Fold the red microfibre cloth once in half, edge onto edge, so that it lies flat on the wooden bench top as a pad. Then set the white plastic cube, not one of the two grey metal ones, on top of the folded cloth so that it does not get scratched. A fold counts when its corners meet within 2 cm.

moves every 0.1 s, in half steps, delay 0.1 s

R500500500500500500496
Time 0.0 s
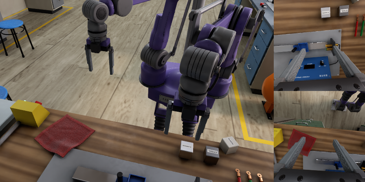C539 R460622429500600500597500475080e535555501 L529624349500600500597500475080e585567435

R489508490500494500500 L514508508497498499500
R473522476499484498490 L536520520496494500500
R458538463496476498500 L556532533493488500500
R444548452495470496494 L570540541490486499500
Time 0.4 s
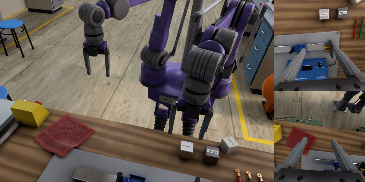C539 R454627425501600499599499486070e530554496 L536629353500600497598499480080e591562443

R438550447495466496500 L578544546488486500500
R437552445496464498494 L581544546488484500497
R437552445496464498500 L582544548490484499500
R437552445495466496494 L580544549490484499500
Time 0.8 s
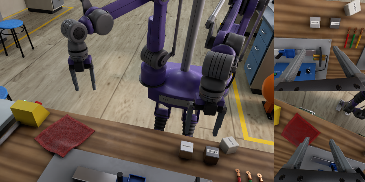C539 R441638413505600497599496512058e515555482 L553638363501599488600498491077e602555459

R437552445495466496500 L581546546490484499500
R438552447495466496495 L581546546490484499500
R441552447495466496500 L581544546488482500500
R441550447496464498494 L580544545486480500497
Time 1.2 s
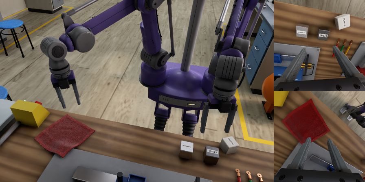C539 R429648403509599495594493534047e503560472 L569647372502598481600498502077e608554471

R449544456494464499500 L577544544485478498500
R462534465493466497494 L572544540485476498500
R470526474495466496500 L573548537486480500500
R473524476496466498497 L572556535493488500500
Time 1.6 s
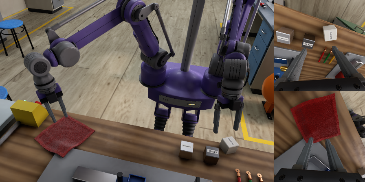C539 R419657394513599495581492558035e490568462 L585657381506595470598499519074e612554486

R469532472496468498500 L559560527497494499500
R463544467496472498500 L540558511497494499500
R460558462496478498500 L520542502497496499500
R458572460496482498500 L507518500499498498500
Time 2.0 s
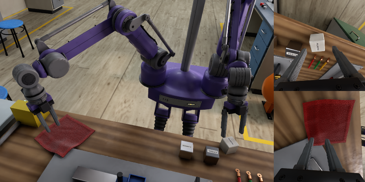C539 R412665387516599496566493575032e481576455 L596669385508594467597501524074e610555489

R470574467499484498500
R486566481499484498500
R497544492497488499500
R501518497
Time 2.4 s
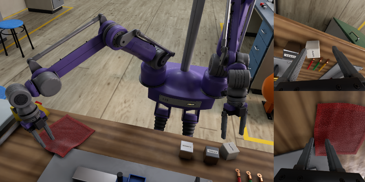C539 R407680381519598496555493583032e472590448 L596670385508594467597500524074e610554487

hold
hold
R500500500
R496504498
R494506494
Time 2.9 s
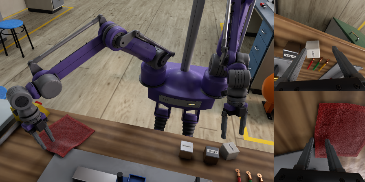C539 R407681381518598496555493583032e471591448 L597670385508594467597500525074e610554487

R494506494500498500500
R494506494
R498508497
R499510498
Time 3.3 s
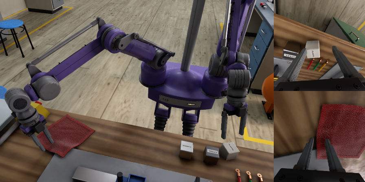C539 R406683380518598496554493584032e470593447 L597670385508594467597500525074e610554487

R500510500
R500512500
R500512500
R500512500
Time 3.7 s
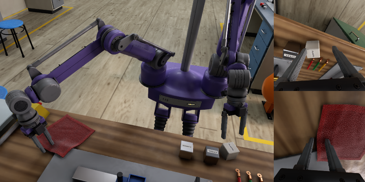C539 R406685380518598496554493584032e470594446 L597670385508594467597500525074e610554487

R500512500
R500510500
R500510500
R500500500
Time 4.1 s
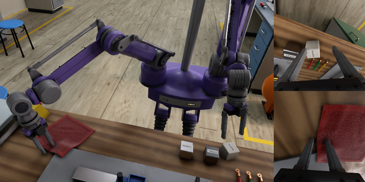C539 R406686380518598496554494584032e470594446 L597670385508594467597500525074e610554487

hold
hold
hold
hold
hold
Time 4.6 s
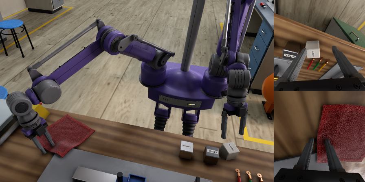C539 R406686380518598496554493584032e470594446 L597670385508594467597500525074e610554487

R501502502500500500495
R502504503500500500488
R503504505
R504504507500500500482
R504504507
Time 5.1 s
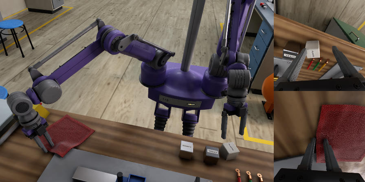C539 R406686381518598496554493584014e470593447 L597670385508594467597500525074e610554487

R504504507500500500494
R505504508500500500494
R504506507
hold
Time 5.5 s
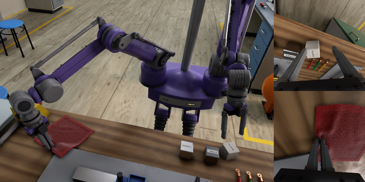C539 R407686382518598496554493584005e471591447 L597670385508594467597500525074e610554487

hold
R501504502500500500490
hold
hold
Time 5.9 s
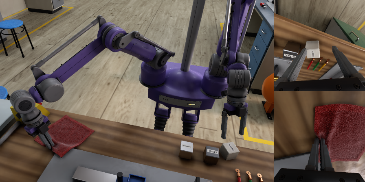C539 R408686383518598496554493584004e471591448 L597670385508594467597500525074e610554487

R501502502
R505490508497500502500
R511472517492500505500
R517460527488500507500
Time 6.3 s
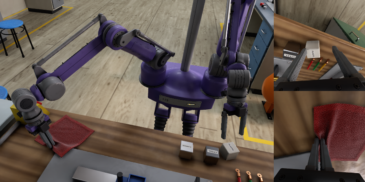C539 R409684384516598493554497584004e474586450 L596670385509594467597500525074e610554487

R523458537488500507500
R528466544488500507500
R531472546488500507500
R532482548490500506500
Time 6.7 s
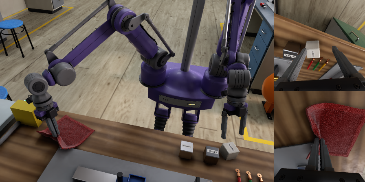C539 R414676393511598484554508584004e483573459 L596670385509594467597500525074e610554487

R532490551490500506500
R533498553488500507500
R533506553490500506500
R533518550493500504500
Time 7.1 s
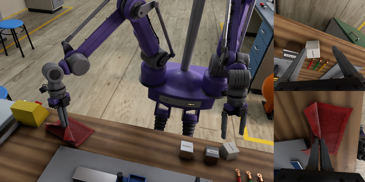C539 R421675405506597476554517583004e492565467 L597670385508594467597500525074e610554487

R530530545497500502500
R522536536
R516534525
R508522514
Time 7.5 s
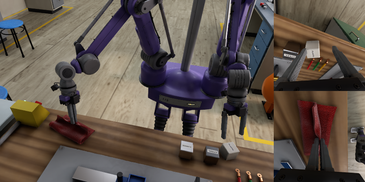C539 R426681412505597475554519582004e494563469 L597670385508594467597500525074e610554487

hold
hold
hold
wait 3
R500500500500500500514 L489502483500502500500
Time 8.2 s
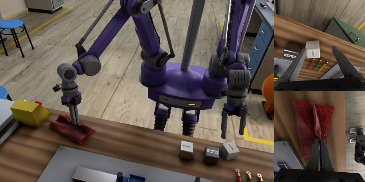C539 R427683413505597475554519582004e493563469 L597670385508594467597500525074e610554487

R500496500500500500515 L482504467500504500500
R498480504 L477504460500506500500
R494460513498500501509 L478504462500506500500
R478444533 L486502478
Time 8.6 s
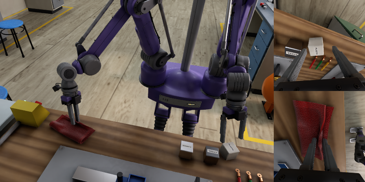C539 R427680414505597475554519582020e496562471 L593671379508594467598500521074e608554477

R462438552500500500503
R450444564
R444454568
R440460570
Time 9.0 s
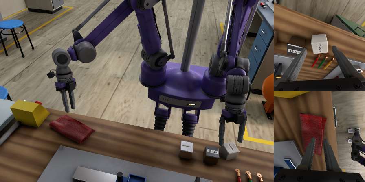C539 R418668425505597475554519582023e498560476 L592671377507594467598500521074e608554476

R439466571501500502503
R445470567
R456476554500500500500
R474486530
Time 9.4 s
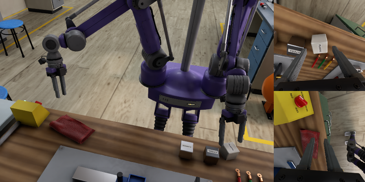C539 R406660440504597475553519582026e494560479 L592671377507594467598500521074e608554477

hold
hold
hold
hold
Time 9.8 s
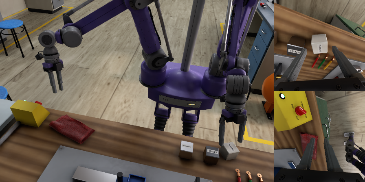C539 R404659442505597475553519582026e494560479 L592671377507594467598500521074e608554477

L501512497500498500490
R500500500 L502526492
L503536489
L503540486
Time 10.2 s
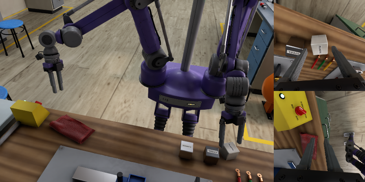C539 R404659442504597475553519582026e494560479 L592674376507594467598500521064e607554473

L503534489
L502526492
L501514494
hold
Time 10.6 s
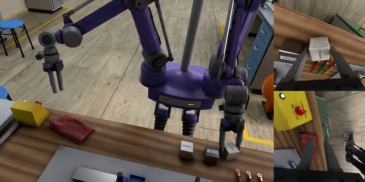C539 R404659442504597475553519582026e494560479 L592681374507594467598500521064e604554463

L500500500
L500500500500500500460
L500500500500500500460
L500500500500500500460
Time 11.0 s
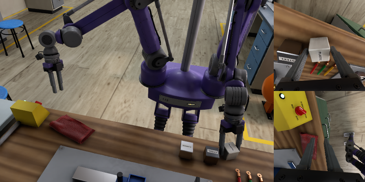C539 R404659442504597475553519582026e494560479 L592682373507594467598500521054e604555462

L500500500500500500460
L500500500500500500490
L500500500500500500490
L500500500500500500490
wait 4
L500474500500502500500
L497446499500506500500
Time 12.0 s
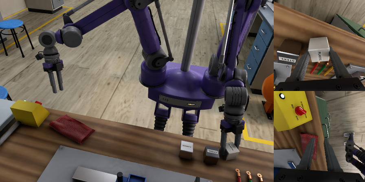C539 R404659442504597475553519582026e494560479 L592681373507594467598500521049e605554465

L486422504500508500500
L469412507500508500500
L441430511500512500500
L419458513498516501500
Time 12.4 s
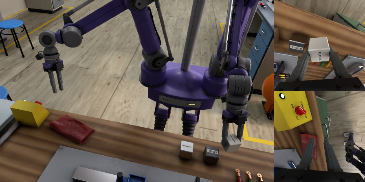C539 R404659442504597475553519582026e494560479 L588665374506594467599500516049e609554479

L405484517498516501500
L397498520500514500500
L393502522501514502500
L392502520501514502500
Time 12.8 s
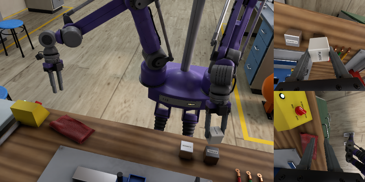C539 R404659442504597475553519582026e494560479 L567661378502594466600499504049e612554475

L392504520501512502500
L392504520501512502500
L392502520500512500500
L393502522500512500500
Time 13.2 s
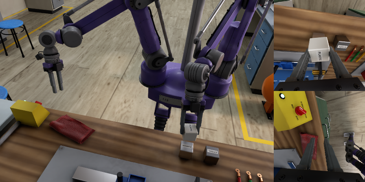C539 R404659442504597475553519582026e494560479 L546662382499594466600500496049e608554468

L393502522501512502500
L392502520501514502500
L392502520501514502500
L392502523501512502500
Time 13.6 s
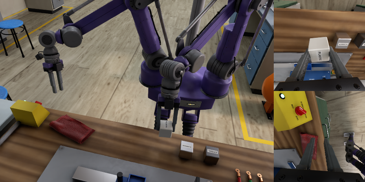C539 R404659442504597475553519582026e494560479 L523663386496594466599499487049e599556459

L392502523500512500500
L392502520500512500500
L392504520501512502500
L393504522499512503500
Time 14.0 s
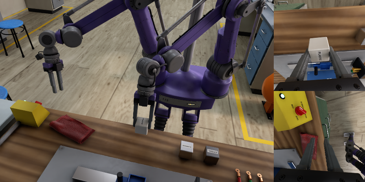C539 R404659442504597475553519582026e494560479 L499663391493594467598499478049e585559453

L393502522498512501500
L392500520500512500500
L392502520500512500500
L393502522501514502500
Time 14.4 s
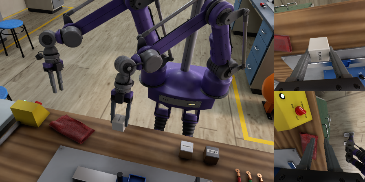C539 R404659442504597475553519582026e494560479 L476664396490594468595499469049e571566450

L393502522501518502500
L393502522498520501500
L395506521498520501500
L397510520501518502500
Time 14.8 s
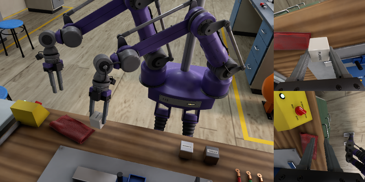C539 R404659442504597475553519582026e494560479 L450665401486594469590499456049e552579449

L400518520501512502500
L406528519
L431538515498504501500
L460542508498506501500
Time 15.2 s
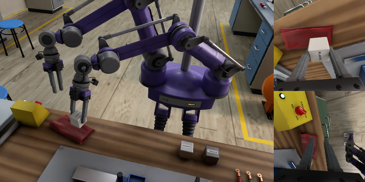C539 R404659442504597475553519582026e494560479 L429670405483594471586500450049e538596450

L485528502
hold
hold
hold
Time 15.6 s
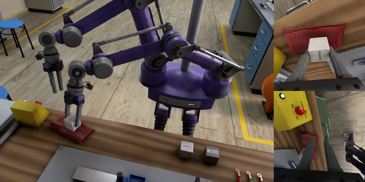C539 R404659442504597475553519582026e494560479 L425675406482594471585500448049e536599450

hold
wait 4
L503512501
L504524502
L503524505
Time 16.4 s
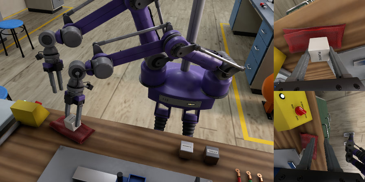C539 R404659442504597475553519582026e494560479 L426677406482594471585500448049e536599450

L503516505
L502508503
hold
hold
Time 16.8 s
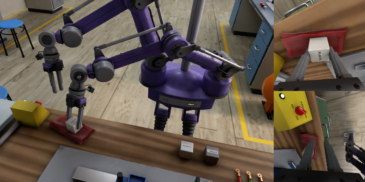C539 R404659442504597475553519582026e494560479 L426679406482594470585500448049e536599450

L500500500502500499518
hold
hold
hold
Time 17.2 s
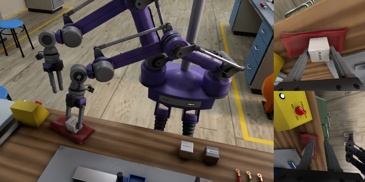C539 R404659442504597475553519582026e494560479 L426679406483594471585500448065e536600450

hold
hold
L502486503
L506462510
L510434515
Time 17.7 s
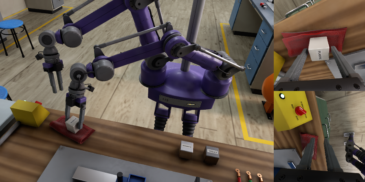C539 R404659442505597475553519582026e494560479 L427676407483594471585500448067e537597450

L512412519
L510406520
L509414518
L506438510
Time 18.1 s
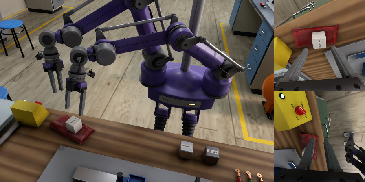C539 R404659442504597475553519582026e494560479 L429659411483594471585500448067e540591452

L503472505
L500494500
hold
hold
hold
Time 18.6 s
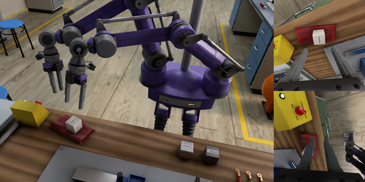C539 R404659442504597475553519582026e494560479 L430653412483594471585500448067e542589453

hold
L498502501
hold
hold
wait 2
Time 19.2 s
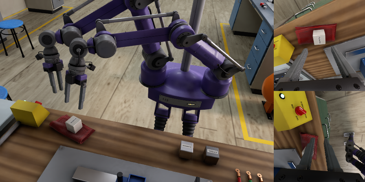C539 R404659442504597475553519582026e494560479 L429653412483594471585500448067e542589453

hold
hold
hold
hold
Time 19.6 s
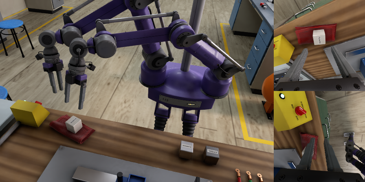C539 R404659442504597475553519582026e494560479 L429653412483594471585500448067e542589453

hold
